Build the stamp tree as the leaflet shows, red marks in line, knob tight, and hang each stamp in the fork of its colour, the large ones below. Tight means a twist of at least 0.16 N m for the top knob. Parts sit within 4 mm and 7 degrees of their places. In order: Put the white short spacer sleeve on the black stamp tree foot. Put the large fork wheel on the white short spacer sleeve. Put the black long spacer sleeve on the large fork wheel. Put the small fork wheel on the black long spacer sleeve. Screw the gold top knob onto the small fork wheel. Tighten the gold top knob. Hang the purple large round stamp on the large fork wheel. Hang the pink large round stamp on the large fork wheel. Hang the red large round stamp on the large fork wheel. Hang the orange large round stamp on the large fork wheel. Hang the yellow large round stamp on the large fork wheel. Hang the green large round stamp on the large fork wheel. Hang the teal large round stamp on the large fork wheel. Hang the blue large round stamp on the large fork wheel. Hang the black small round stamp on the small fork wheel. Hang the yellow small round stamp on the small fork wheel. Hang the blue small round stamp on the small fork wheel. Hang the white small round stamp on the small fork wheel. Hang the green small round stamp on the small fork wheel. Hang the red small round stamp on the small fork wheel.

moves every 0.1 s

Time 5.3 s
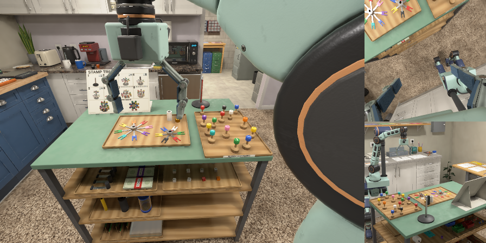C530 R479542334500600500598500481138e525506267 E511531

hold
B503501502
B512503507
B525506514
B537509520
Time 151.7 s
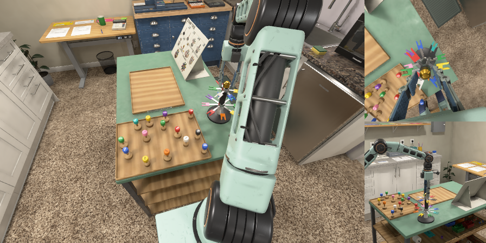C549 R552615412501600499600499497047e539522329 E485550

R500500500500484501500
R500500500500495500500
R500500500
hold
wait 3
R500500500500500500460
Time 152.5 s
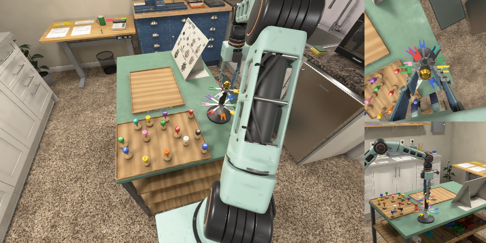C549 R552615412501600499600499506047e540522329 E485550

R500500500500500500460
R500500500500500500460
R500500500500500500460
hold
hold
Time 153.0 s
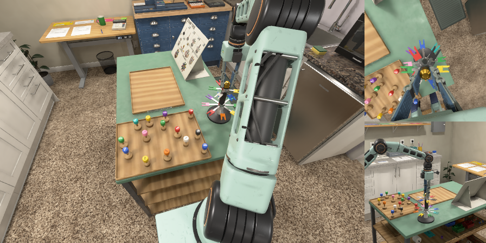C549 R552615412501600499600499506030e540522329 E485550

hold
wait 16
R500500500500504500500
R500500500500518500500
R500500500500532500500
R500500500500539500500
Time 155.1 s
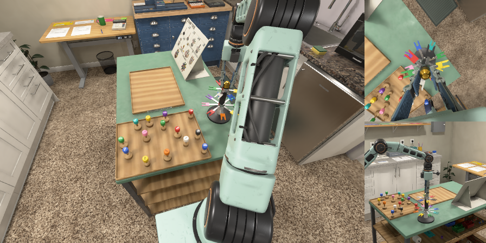C549 R552615412501600498598499481030e539522329 E485550

R500500500500540500500
R500500500500540500500
R500500500500540500500
R500500500500539500500
R500500500500539500500
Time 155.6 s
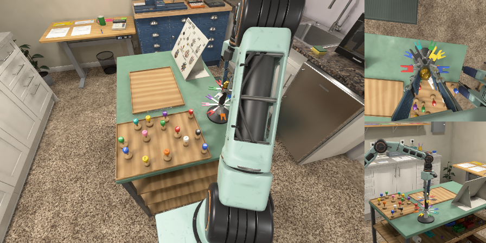C549 R552615412499600498559499419030e534523330 E485550

R500500500500540499500
R500500500500539499500
R500500500500539500500
R500500500500539500500
R500500500500540499500
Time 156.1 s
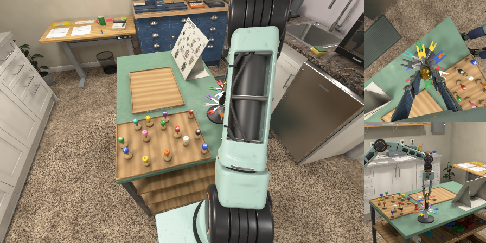C549 R552615412499600499480499402030e530523331 E485550

R500500500500539499500
R500500500500539500500
R500500500500540500500
R500500500500540499500
R500500500500539499500
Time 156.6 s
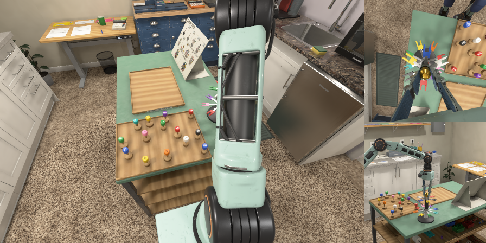C549 R552615412499600500423499436030e525523331 E485550

R500500500500539500500
R500500500500540500500
R500500500500536499500
R500500500500521500500
hold
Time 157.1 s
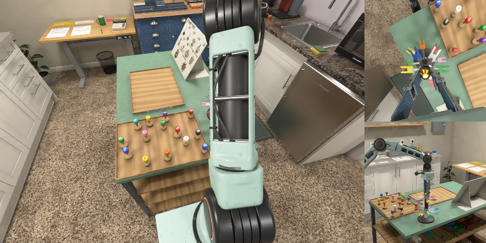C549 R553615412499600501400499493030e521524332 E485550

hold
R500500500500500500517
hold
hold
hold
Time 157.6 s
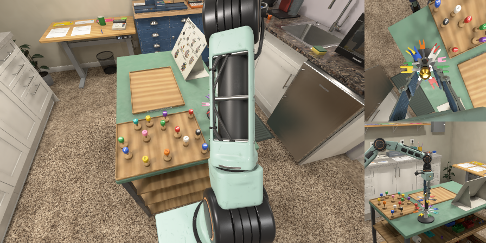C549 R552615412499600501400499494047e521524332 E485550

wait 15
R500500500499500499500
hold
hold
hold
hold
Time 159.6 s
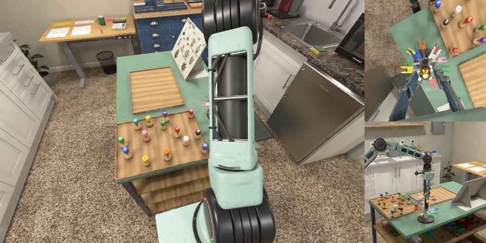C549 R552615412500600500400500494047e521524333 E485550

R500500500500493500500
R500500500500481500500
R501500500500472500500
R500500501500469500500
R499500501500470500500
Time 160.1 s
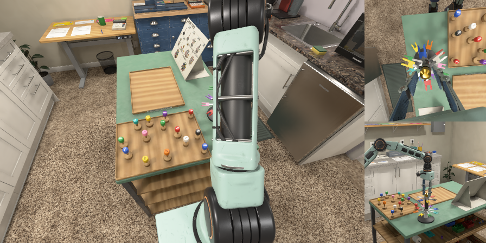C549 R552615412500600500412500453047e523524332 E485550

R500500500500470500500
R500500499500469500500
R500500499500469500500
R500500500500470500500
R499500500500470500500
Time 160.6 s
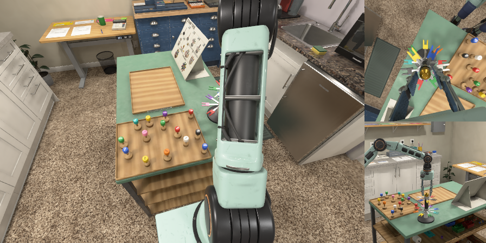C549 R552615412501600500452500412047e526523331 E485550

R500500500500469500500
R500500500500470500500
R500500500500470500500
R500500500500469500500
R500500500500470500500
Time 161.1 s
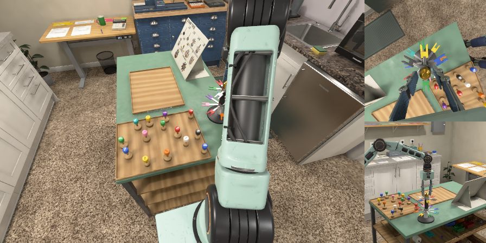C549 R552615412501600500508500400047e530522330 E485550

R500500500500470500500
R500500500500470500500
R501500500499469500500
R500500500499470500500
R500500500500470501500
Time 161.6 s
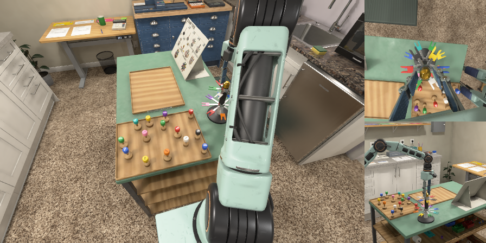C549 R552615412501600500557499418047e533522330 E485550

R500500500500470501500
R500500500500470500500
R499500500500469500500
R500500500500469500500
R500500500500469500500
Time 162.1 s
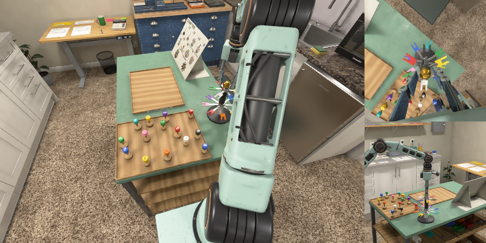C549 R552615412500600500595500469047e536522329 E485550

R500500500500470500500
R500500500500470500500
R500500500500477500500
R500500500500489500500
hold
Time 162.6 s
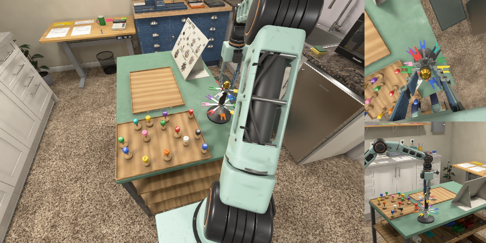C549 R552615412500600500600500507047e539522328 E485550

R500500500
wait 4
R500500500500500500460
R500500500500500500460
R500500500500500500460
R500500500500500500461
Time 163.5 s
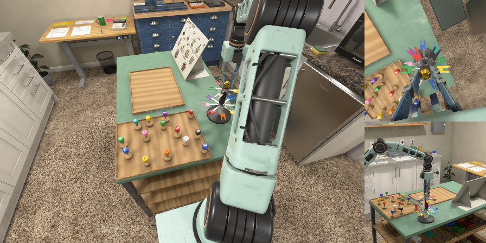C549 R552615412500600500600500507031e539522328 E485550

hold
hold
hold
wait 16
R500500500500509500500
R500500500500525500500
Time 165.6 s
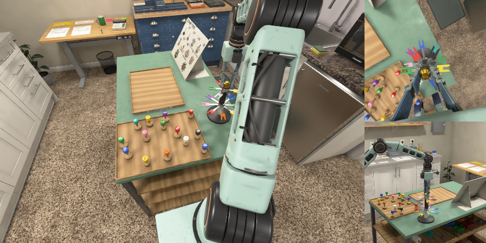C549 R552615412500600500600500496030e539522328 E485550

R500500500500536500500
R500500500500539500500
R500500500500539500500
R500500500500540500500
R500500500500540500500
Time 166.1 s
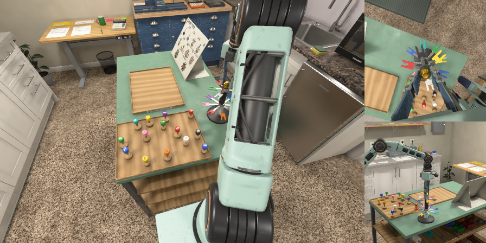C549 R552615412500600500571500430030e534522329 E485550

R500500500500540500500
R500500500500539500500
R500500500500539500500
R500500500500539499500
R500500500500539499500
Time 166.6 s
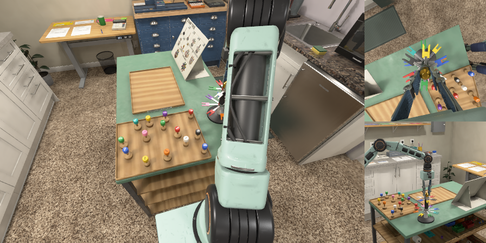C549 R552615412500600500505500400030e529522330 E485550

R500500500500540500500
R500500500500540500500
R500500500500540500500
R500500500500539500500
R500500500500539499500
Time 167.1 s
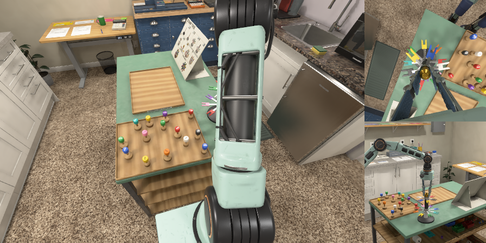C549 R552615412500600500435500424030e525523331 E485550

R500500500500540499500
R500500500500539500500
R500500500500539500500
R500500500500539499500
R500500500500531500500
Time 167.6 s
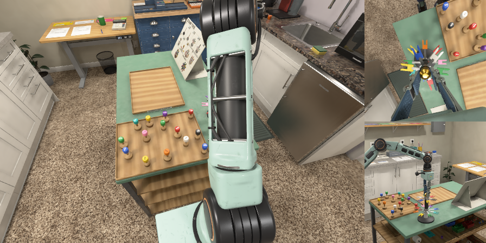C549 R552615412500600500401500486030e520524333 E485550

R500500500500515500500
hold
hold
R500500500500500500517
hold
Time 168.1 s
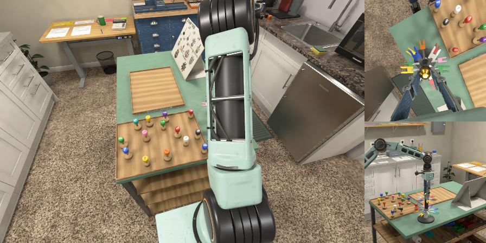C549 R552615412500600500400500494038e519525333 E485550

hold
hold
hold
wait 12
R500500500500493500500
R500500500500481500500
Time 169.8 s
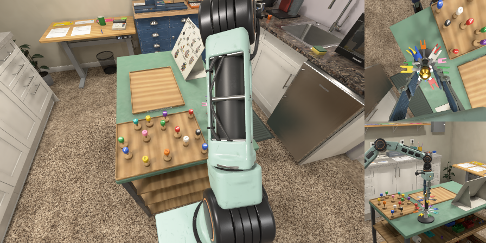C549 R552615412500600500401500486047e520525333 E485550

R500500500500472500500
R500500500500470500500
R500499500500469500500
R500499500500469500500
R500500500500469500500
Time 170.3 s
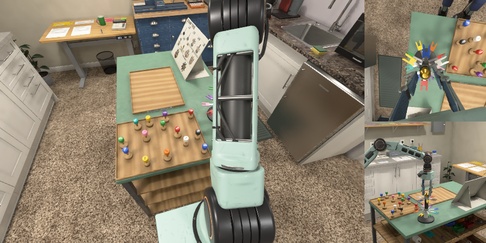C549 R552615412500600500425500434047e523524332 E485550

R500501500500470501500
R500500500500470501500
R501500500500470500500
R500500500500470500500
R500500500500469500500
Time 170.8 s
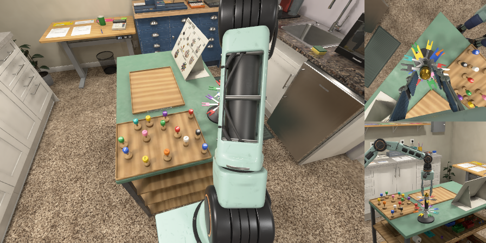C549 R552615412500600500467500405047e527523331 E485550

R500500500500469500500
R500500500500469500500
R500500500500470500500
R499500500500470500500
R500500499500470500500
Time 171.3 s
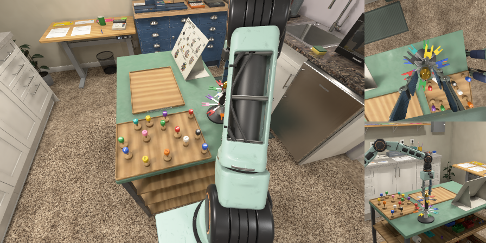C549 R552615412500600500530500405047e530522330 E485550

R500500500500470500500
R500500500500469500500
R500500500500469500500
R500500500500470501500
R500500500500470500500
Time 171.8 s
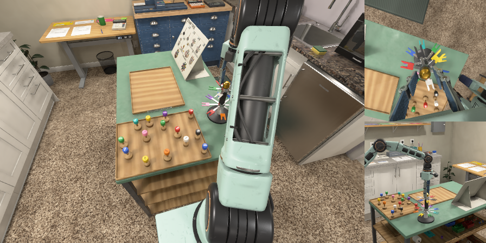C549 R552615412500600500574500433047e533522329 E485550

R500500500500469500500
R500500500500469500500
R500500500500470500500
R500500500499470500500
R499500500499470500500
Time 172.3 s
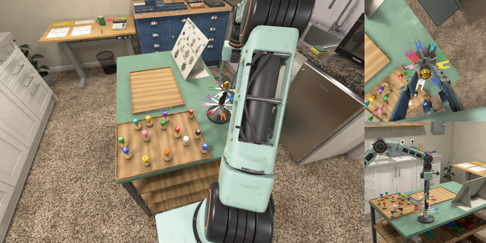C549 R552615412500600500599500484047e536522329 E485550

R500500501500477500500
R500500500500489500500
R500500500500497500500
hold
hold
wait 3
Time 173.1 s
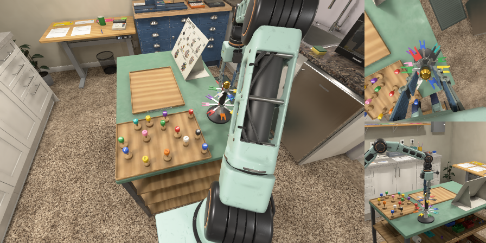C549 R552615412500600500600500506047e538522329 E485550

R500500500500500500460
R500500500500500500460
R500500500500500500460
R500500500500500500466
hold
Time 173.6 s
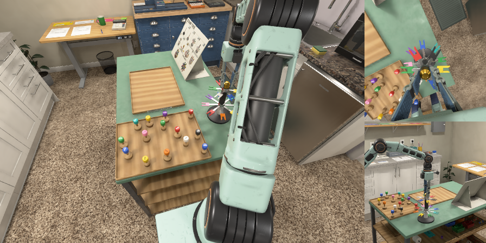C549 R552615412500600500600500506030e538522329 E485550

hold
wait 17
R500500500500509500500
R500500500500525500500
R500500500500536500500
R500500500500539500500
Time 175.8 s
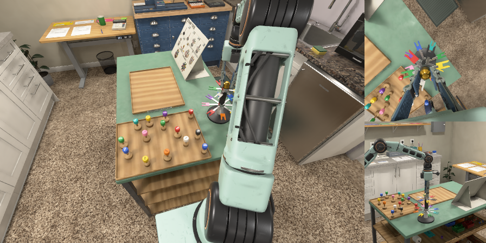C549 R552615412500600500597500474030e536522329 E485550

R500500500500539500500
R500500499500540500500
R500500499500539500500
R500500499500540500500
R500500500500539500500
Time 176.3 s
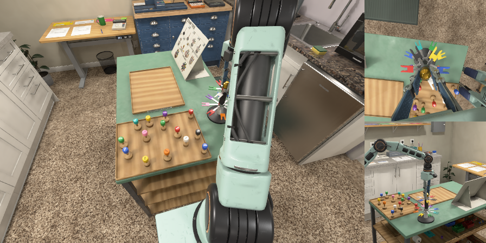C549 R552615412500600500560500420030e531522330 E485550

R500500500500539499500
R500500500500540499500
R500500500500540500500
R500500500500539500500
R500500500500539500500
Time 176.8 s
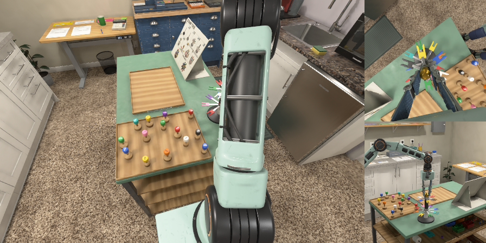C549 R552615412500600500481500402030e527523331 E485550

R500500500500539499500
R500500500500540499500
R500500500500540500500
R500500500500539500500
R500500500500539500500
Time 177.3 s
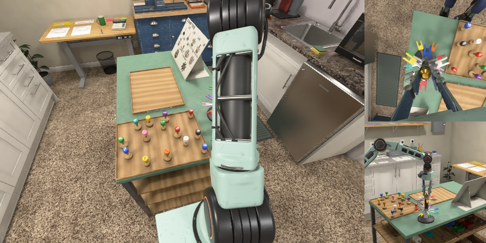C549 R552615412500600500420500441030e522524332 E485550

R500500500500539500500
R500500500500539499500
R500500500500531500500
R500500500500515500500
hold
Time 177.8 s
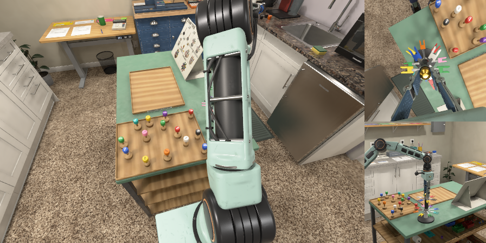C549 R553615412500600500400500494030e518525333 E485550

hold
R500500500500500500517
hold
hold
hold
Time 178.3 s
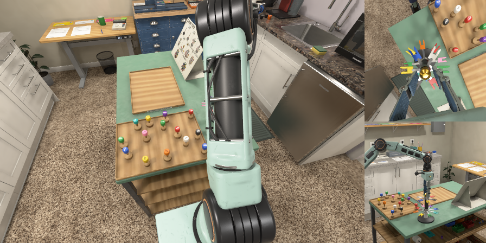C549 R552615412500600500400500494047e518525333 E485550

hold
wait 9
R500500500500500500460
R500500500500500500460
R500500500500500500460
R500500500500500500465
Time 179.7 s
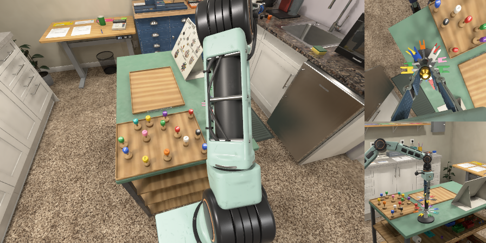C549 R552615412500600500400500494031e518525333 E485550

hold
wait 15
R500500500500500500517
hold
hold
hold
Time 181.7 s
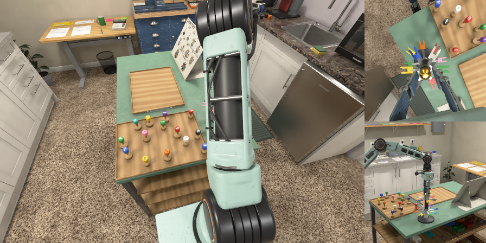C549 R552615412500600500400500494047e518525333 E485550

hold
hold
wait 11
R500500500500493500500
R500500500500481500500
R500500500500472500500
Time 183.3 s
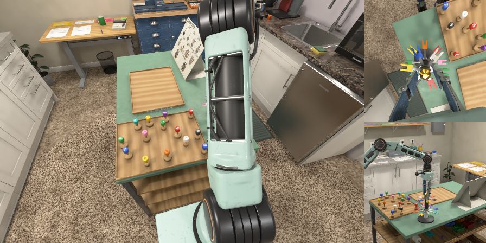C549 R552615412500600500403500476047e519525333 E485550

R500500500500470500500
R501500500500469500500
R500499500500470500500
R500499500500469500500
R500500501500469500500
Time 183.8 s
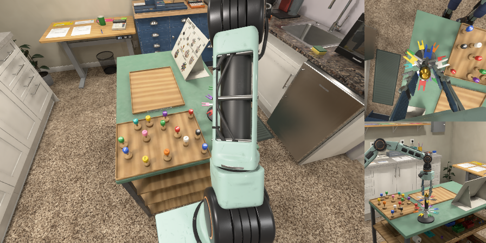C549 R552615412500600500433500426047e523524332 E485550

R501501501500470500500
R500500500500470501500
R499500499500470501500
R500500499500470500500
R500500500500469500500
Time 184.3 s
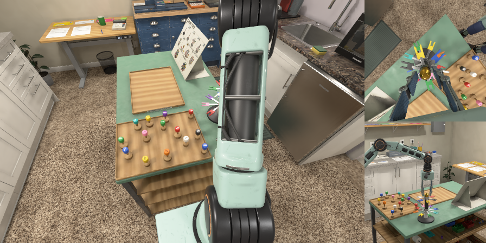C549 R553615412500600500484500401047e526523331 E485550

R500500500500469500500
R500500500500470500500
R500500500500470500500
R500500500500469500500
R500500500500469500500
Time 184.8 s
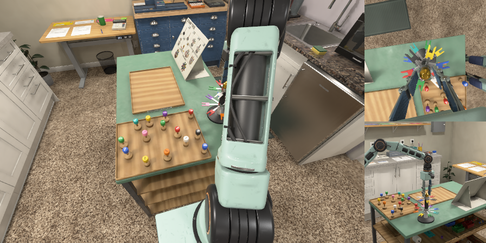C549 R552615412500600500541500409047e530522330 E485550

R500500500500470501500
R500500500500470500500
R500500500500470500500
R500500500500470500500
R501500500500469500500
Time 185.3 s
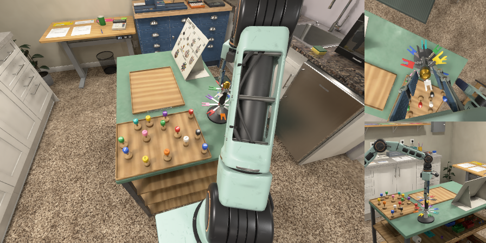C549 R553615412500600500584500446047e533522330 E485550

R500500500500469500500
R500500500500469500500
R500500500500470500500
R500500500500470500500
R500500500500476501500
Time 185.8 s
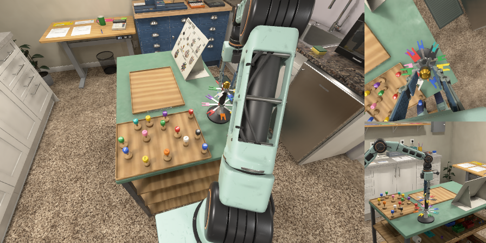C549 R552615412500600500600500500047e536522329 E485550

R500500500500489500500
hold
R499500500
hold
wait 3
R500500500500500500460
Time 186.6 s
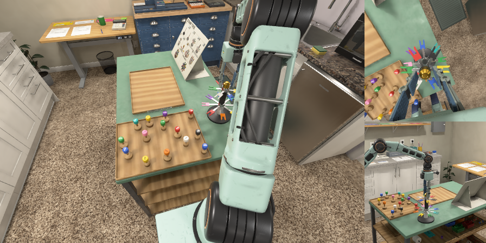C549 R553615412500600500600500506047e537522329 E485550

R500500500500500500460
R500500500500500500460
R500500500500500500465
hold
hold
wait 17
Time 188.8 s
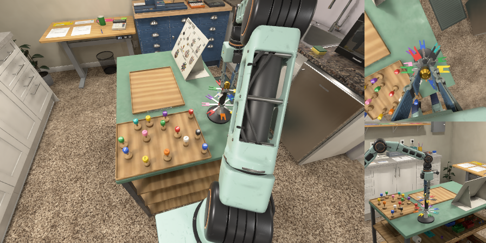C549 R553615411500600500600500506030e537522329 E485550

R501500500500503500500
R501500500500510500500
R500500500500514500500
R500500500500515500500
R500500500500515500500
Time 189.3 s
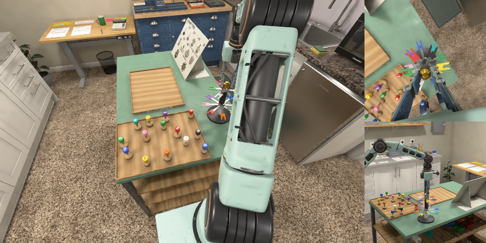C549 R552615411500600500599500488030e536522329 E485550

R500500500500516500500
R500500500500516500500
R500500500500515500500
R500500500500515500500
R500500500500515500500
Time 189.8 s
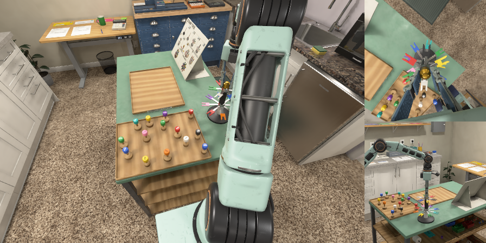C549 R552615412500600500591500459030e534522329 E485550

R500500500500515500500
R500500500500515500500
R500500500500515500500
R501500500500515500500
R501500500500516500500
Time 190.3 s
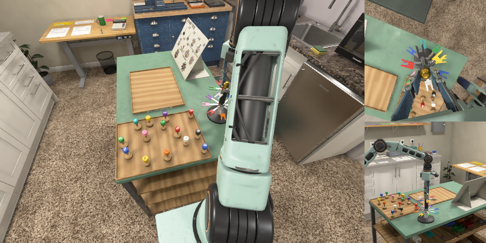C549 R552615412500600500576500435030e532522330 E485550

R500500500500516500500
R500500500500515500500
R500500500500515500500
R500500500500512500500
hold
